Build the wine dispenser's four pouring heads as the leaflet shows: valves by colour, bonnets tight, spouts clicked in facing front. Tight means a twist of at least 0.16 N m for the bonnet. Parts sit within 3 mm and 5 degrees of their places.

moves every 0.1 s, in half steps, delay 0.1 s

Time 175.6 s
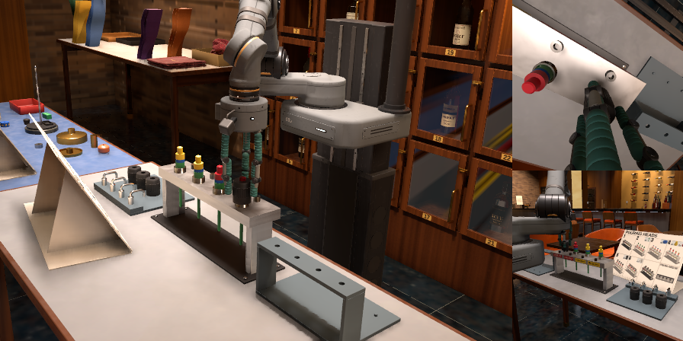C519 R499610542500600500585500552050e507511595

R500498500500398500500e500498500
R500500500500398500500
R500502500500398500500
R500500500500396500500
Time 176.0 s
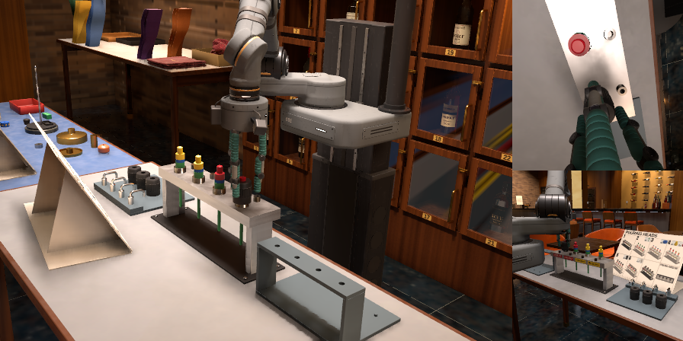C519 R499610542500600500524500597050e507510595

R500500500500396500500
R500500498500396500500
R500502500500398500500
R500500500500398500500
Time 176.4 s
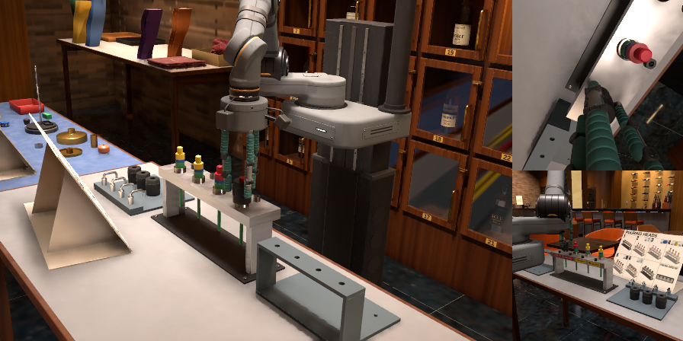C519 R499610542500600500448500585050e507509594

R500500500500398500500
R500500500500398500500
R500500500500398502500e502504500
R500500500500396502500
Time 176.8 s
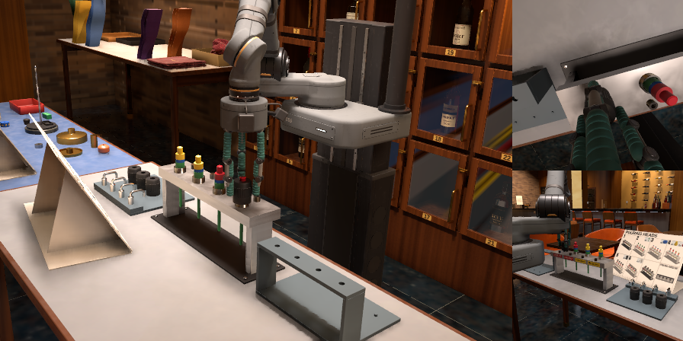C519 R499610542500600499403500524050e507508594

R500500500502396500500
R500500500502398500500
R500502500500398500500
R500502500500398500500
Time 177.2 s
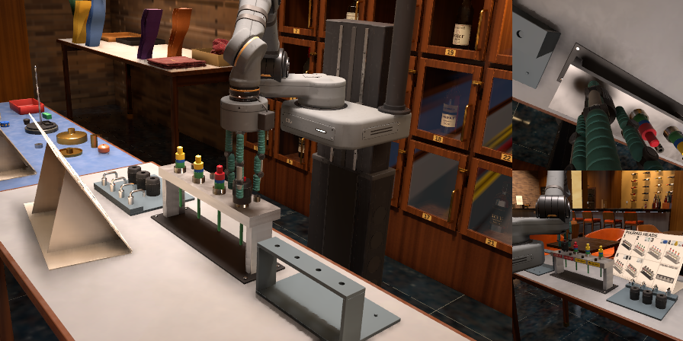C519 R499610542500600500410500456050e507508593

R500500500500398500500
R500500500500398500500
R498500500500396500500
R500500500500396500500
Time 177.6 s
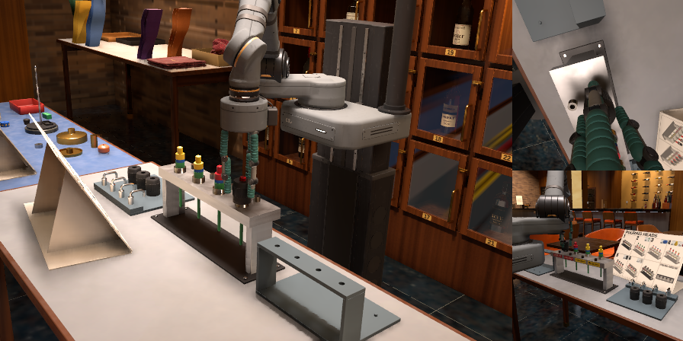C519 R499610542500600500476500403050e507507593

R502500500500398500500
R500500500500400502500
R500500500500420502500
R500498500500442500490
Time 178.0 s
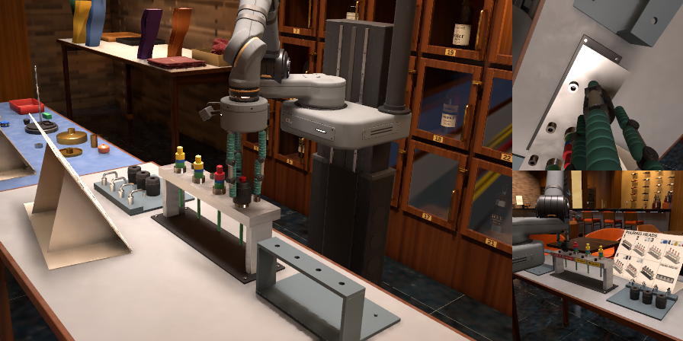C519 R499610542500600500543500410050e507507592

R500498500500468500500
Re499506504
hold
hold
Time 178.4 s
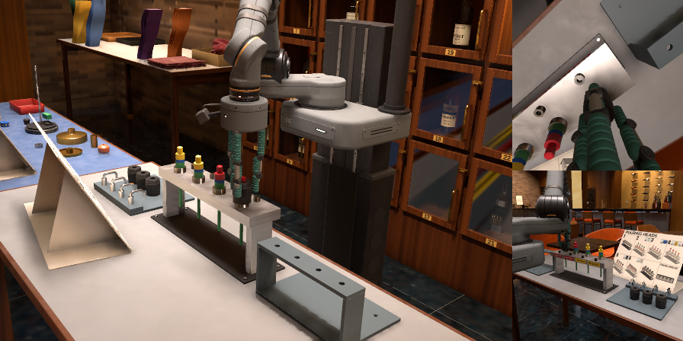C519 R499610542500600500566500425041e507507593

hold
R500500500500504500500
R502502500500522500500
R502502500500546500500
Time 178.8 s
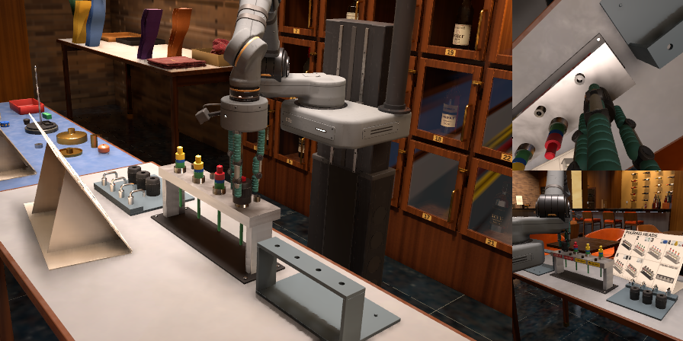C519 R499610542500600500565500424041e507507593

R502502500500572500500
R500502500500592500500
R500502500500602500500
R500502500500602500500
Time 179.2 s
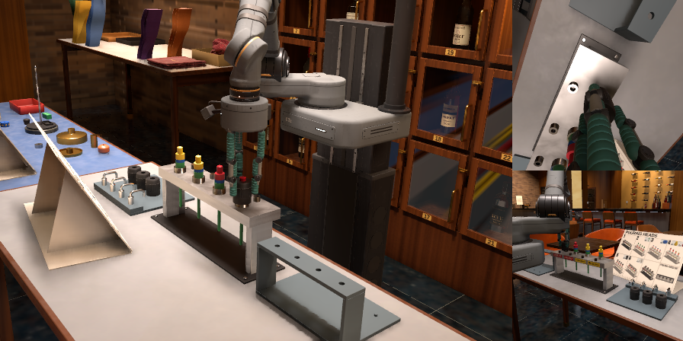C519 R499610542500600500510500400041e507507593

R500502498500602498500
R500502498500604498500
R500500498500604500500e499508504
R501500498500604500500
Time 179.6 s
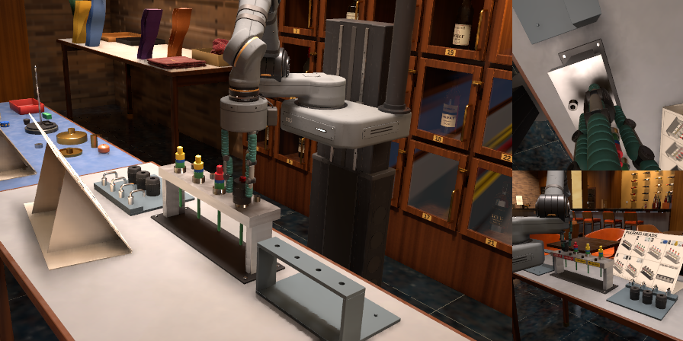C519 R499610542500600500444500417041e507507593

R501502498498602500500
R501502498498602500500
R501502498500602500500
R501502498500604500500
